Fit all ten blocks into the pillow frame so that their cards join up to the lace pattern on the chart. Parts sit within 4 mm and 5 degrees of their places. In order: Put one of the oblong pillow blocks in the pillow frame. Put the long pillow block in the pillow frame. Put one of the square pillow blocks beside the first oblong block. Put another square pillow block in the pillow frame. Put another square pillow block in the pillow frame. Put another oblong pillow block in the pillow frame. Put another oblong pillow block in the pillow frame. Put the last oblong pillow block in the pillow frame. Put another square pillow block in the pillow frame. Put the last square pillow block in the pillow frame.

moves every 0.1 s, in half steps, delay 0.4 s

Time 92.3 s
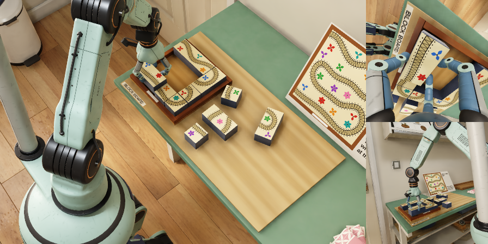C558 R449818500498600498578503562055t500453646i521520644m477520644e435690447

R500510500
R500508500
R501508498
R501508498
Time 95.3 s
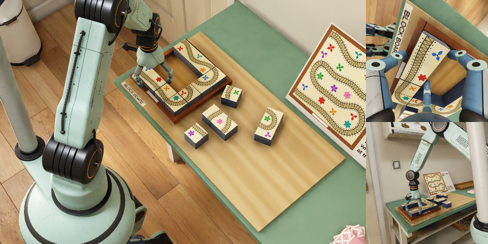C558 R448823500498600498578503562093t500446646i547528647m453527647e436692449

R508458495500504500500t500498500i502501500m498501500
R533466481500512500500
R560478468500520500500
R574492458500524500500
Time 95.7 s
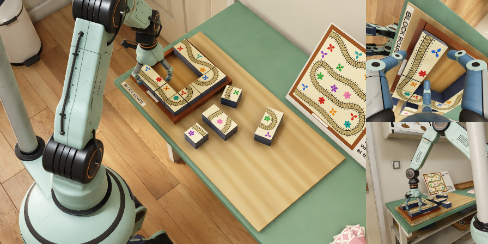C558 R448818500498600498578503562093t500446646i547527647m453527647e435688446

R581498457499528497500
R584500455499528497500
R583500453500528500500
R581502452500528500500
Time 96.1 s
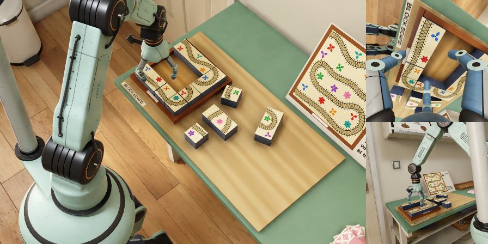C558 R457812495497600499585503553096t500444646i548528647m452528647e439685439

R582502455499528497500
R581500457499528497500
R582500455499528497500
R584500455499528497500
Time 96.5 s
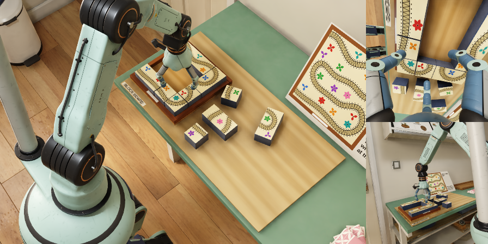C558 R476812485497600500594503533096t500444646i549528647m451528647e446686435

R581500457501526498500
R581500457501526498500
R584500455499528497500
R582500455498528499500
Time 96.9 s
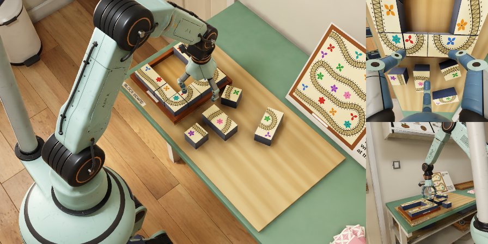C558 R494812475498600500599502512096t500444646i549528647m451528647e454688431

R583500453498528499500
R580500454499528497500
R583502453499528497500
R580502454501528498500
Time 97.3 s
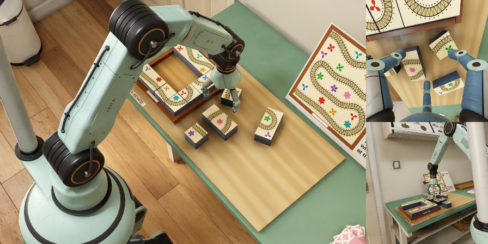C558 R513812465499600500600501491096t500444646i549528647m451528647e462692427

R577502457501528498500
R568512462499524497500
R555524470499518497500
R534536483499510497500
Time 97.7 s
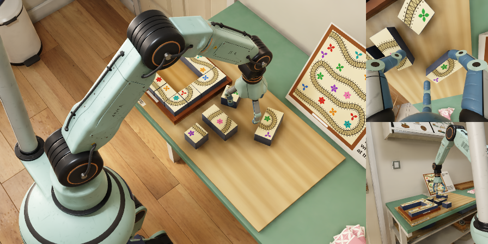C558 R531812455499600500596501470096t500444646i549528647m451528647e471697423

R513542494
R502540501
R500532500
R501522498
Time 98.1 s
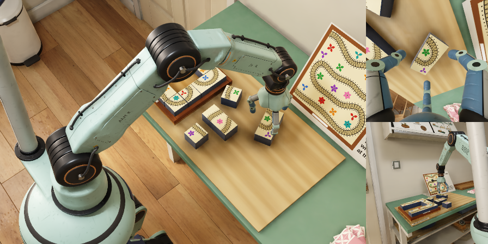C558 R545816448500600500589500455096t500444646i549528647m451528647e479705421

R501514498
R500506500
hold
hold
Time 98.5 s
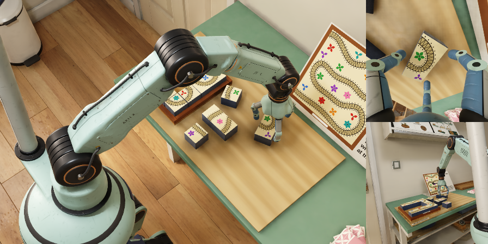C558 R545824447500600500589500455096t500444646i549528647m451528647e481709422

Rt500505500i496497500m504498500
hold
Rt500505500m504498500
Rt500505500i496498500m504497500
Rt500504500i496498500m504497500
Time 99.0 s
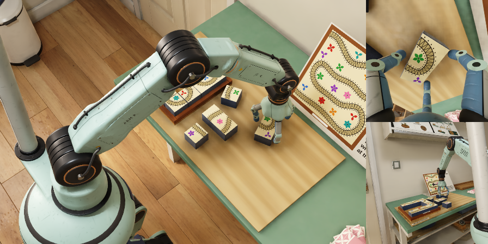C558 R545825447500600500589500455095t500445646i548528647m452528647e481709422

Rt500504500i496498500m504497500
Rt500505500i496498500m504498500
Rt500505500i496498500m504498500
Rt500499500i496497500m504498500
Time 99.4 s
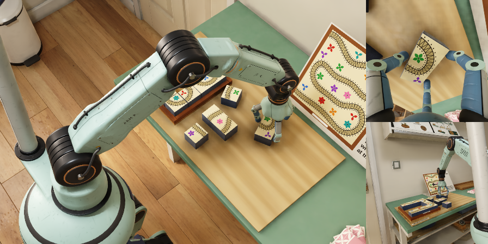C558 R545825447500600500589500455085t500451646i544525647m456525647e481709422

Rt500499500i496497500m500500499
Ri496497500m499500500
Ri500499500m500499500
Rt500506499i494496499m508495499
Rt500512498i488492497m515491497
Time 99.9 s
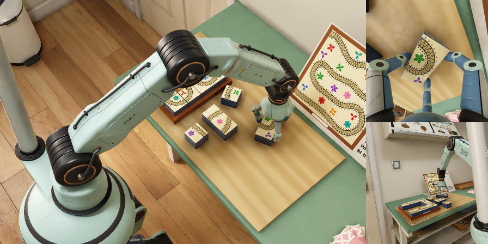C558 R545825447500600500589500455077t500454647i540524647m460523647e481709422

Rt500516497i483489495m518489495
Ri487490496m512491497
Rt500520497i490489497m508489498
Rt500518497i496489498m503489499
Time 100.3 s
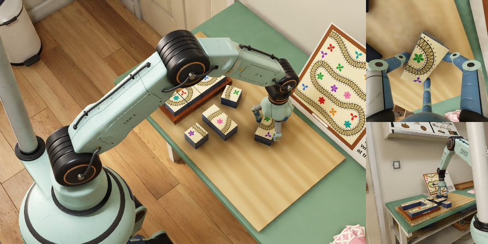C558 R545825447500600500589500455070t500453646i535522646m465522646e481709422

Ri497488498m502488498
Ri498487498m502487498
hold
R500498500i499486498m501487498
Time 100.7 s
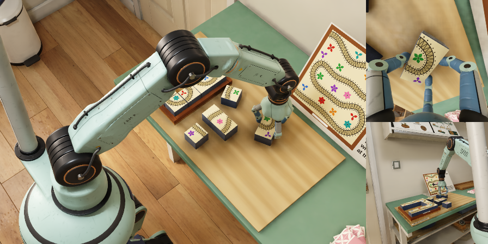C558 R545825447500600500589500455059t500454646i526520645m473520645e481709422

R500494500
R500484500i500486498m500486498
R500472500
R500462500i501487498m499487498
R502456501
R502448501
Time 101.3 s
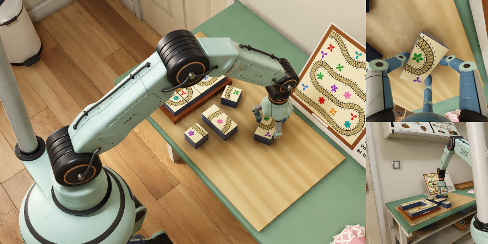C558 R545824447500600500589500455060t500453647i527519645m473519645e481708422

R500442500
R489448506500494500500
R476462518502480501500
R466478527501470503500
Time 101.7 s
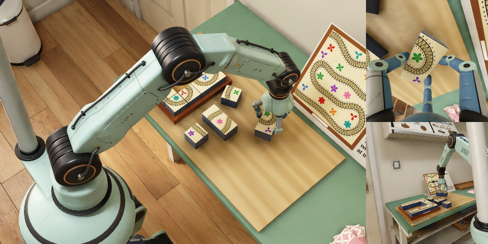C558 R546815447500600500589499455060t500452647i527518645m472518645e478703421

R460492532499466502500
R458498535500464500500
R456498535502462501500
R456500535502462501500
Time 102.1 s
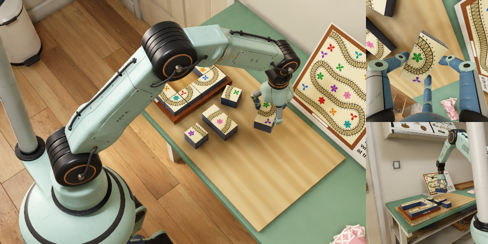C558 R543806449501600500592500461060t500452647i527518645m472518645e474699420

R458500535502462501500
R459498533500464500500
R456500535500462500500
R456500535502462501500
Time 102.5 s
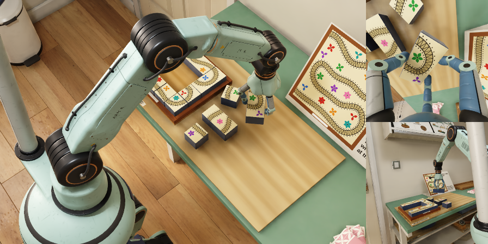C558 R533805457500600501600500491060t500452647i527518645m472518645e467694424

R456498535501462503500
R456498535501462503500
R456500535502464501500
R458500535502464501500
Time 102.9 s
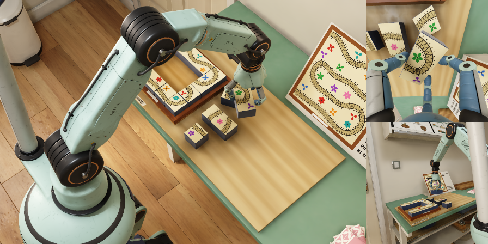C558 R525805464500600501599500516060t500452647i527518645m472518645e464692426

R458500535501462503500
R458500535499462502500
R456500536500462500500
R456502536502462501500
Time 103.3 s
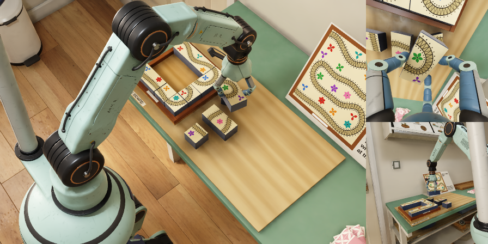C558 R514805472499600502588500547060t500452647i527518645m472518645e459690429

R457502533501464503500
R457500533501464503500
R456498535502462501500
R456498536502462501500
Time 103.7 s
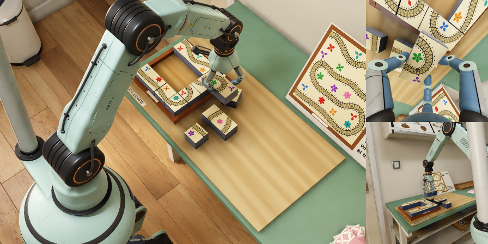C558 R505805479498600501574500568060t500452647i527518645m472518645e456689431

R458498535499462502500
R459498533499462502500
R458500535502462501500
R456500536502464501500
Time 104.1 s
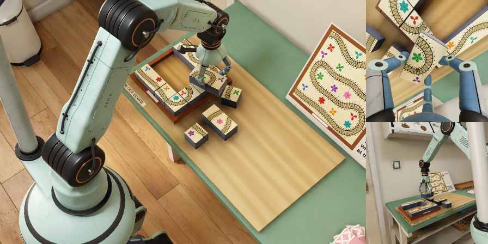C558 R496805487497600502552500586060t500452647i527518645m472518645e452689434

R456500535499464502500
R459500533499464502500
R459500533499464502500
R456500535502462501500
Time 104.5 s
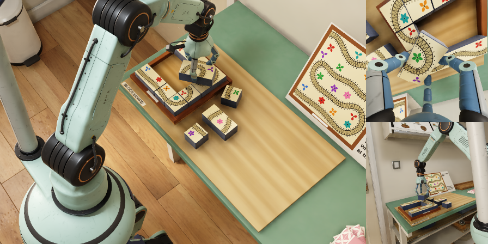C558 R485805495496600501521500598060t500452647i527518645m472518645e448689439

R458500535502462501500
R458498535499464502500
R456498535499464502500
R455500534500462500500
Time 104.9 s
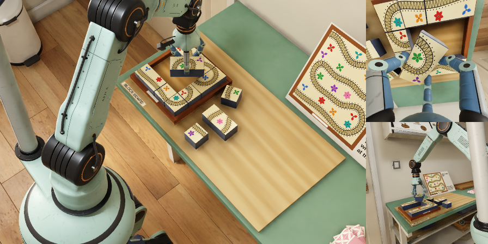C558 R476805503495600499493501600060t500452647i527518645m472518645e444690443

R457500533500464500500
R459500533499464502500
R462504532499466502500
R469512524502474501500
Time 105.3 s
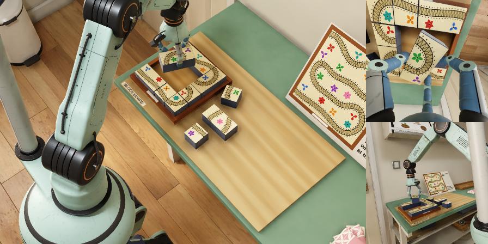C558 R467804509495600497468501595060t500452647i527518645m472518645e442692446

R482524514502484501500
R491526507500492500500
R497520503
R500510500
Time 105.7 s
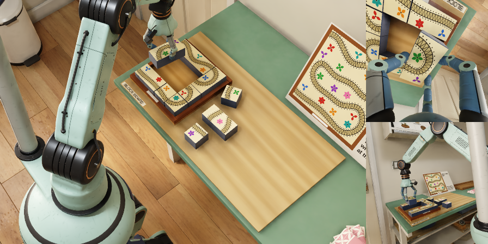C558 R458805516495600496444501583060t500452647i527518645m472518645e438694451

hold
hold
hold
R500502500
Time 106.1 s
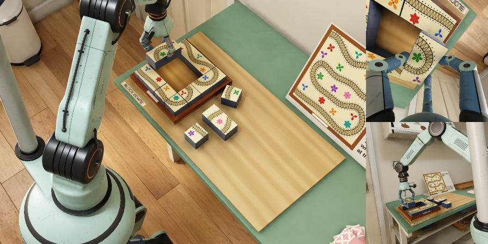C558 R455810519496600495438501578060t500452647i527518645m472518645e437697454

R501508503498500499500
R501510503496500499500
R501510503
R502508501
R502506501
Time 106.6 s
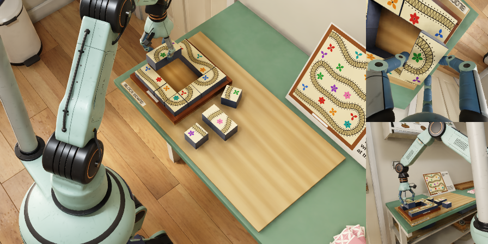C558 R455810518496600496438501578060t500452647i527518645m472518645e438697454

hold
R503502503
hold
R502500501
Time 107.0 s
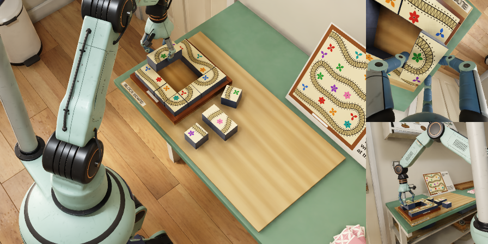C558 R456812519496600494438502578060t500452647i527518645m472518645e438699455

hold
hold
hold
hold
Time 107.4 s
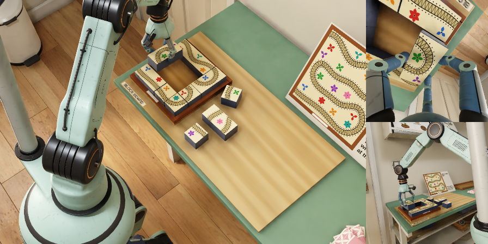C558 R456813519496600494438502578060t500452647i527518645m472518645e438699456

R500500500501500498500
R500500500503500497500
R498502499505500498500
R498502499503500497500
R497502501504500495500
R496504499504500495500
R498504499503500497500
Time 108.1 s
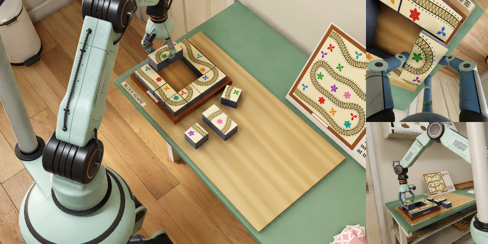C558 R456813519498600496438502578060t500452647i527518645m472518645e438698455

R498506499501500496500
R498508499
R500508500
R503506499
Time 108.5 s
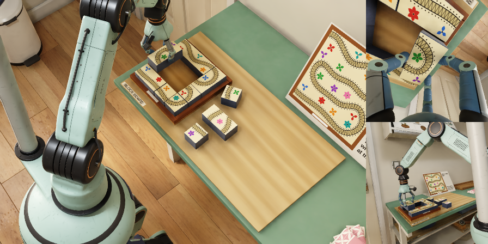C558 R456814519501600499438502578060t500452647i527518645m472518645e437697454

hold
R500500500
hold
hold
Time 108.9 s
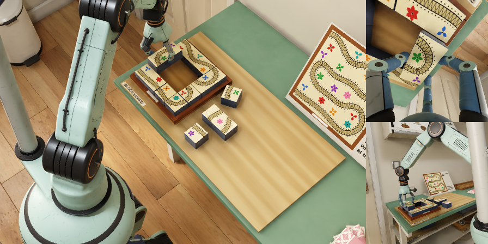C558 R456815519502600499438502578060t500452647i527518645m472518645e437698455

R500500500
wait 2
R498502499502500501500
R498504499
R498508499
R497510501
R499510502
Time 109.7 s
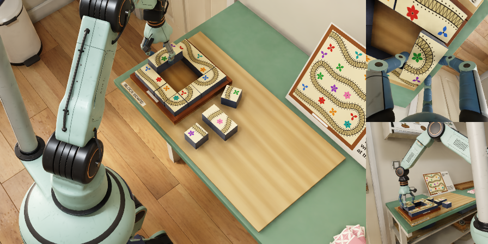C558 R456816519502600499438502578060t500452647i527518645m472518645e437698455

R500510500
R501512498
R500510500
R500510500
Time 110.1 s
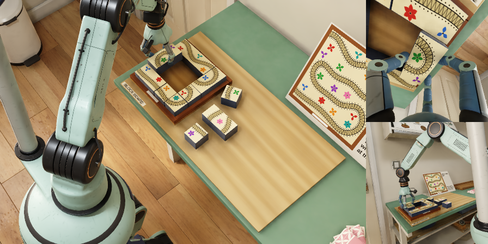C558 R455818519502600500438501578060t500452647i527518645m472518645e437699456

R500508500
R500508500
R500508500
R500508500
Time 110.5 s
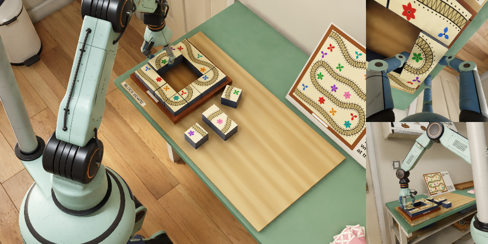C558 R455820519502600500438501578060t500452647i527518645m472518645e437699456

R500506500
R499504502
R499502504
R497502503
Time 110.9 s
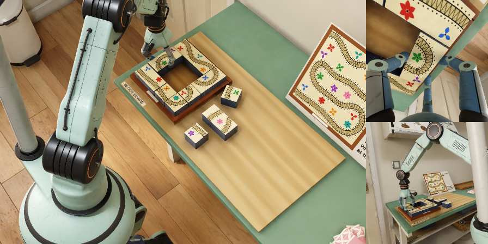C558 R455822519502600500438501578060t500452647i527518645m472518645e437701457

hold
hold
R499502502
hold
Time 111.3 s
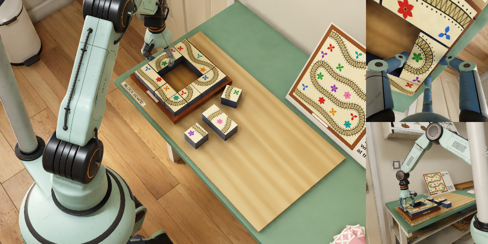C558 R455823520502600500438501578060t500452647i527518645m472518645e437701458

R500500500
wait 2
Rt500510499i499496500m500496500
Rt500499500i499500500m500500501
Rt500498500i502501500m498501500
Rt500496500i504501500m496501500
Rt500490500i517508501m484508500
Rt500489500i522510501m479509501
Rt500494500i516507501m484507501
Rt500503499i507503500m493503500
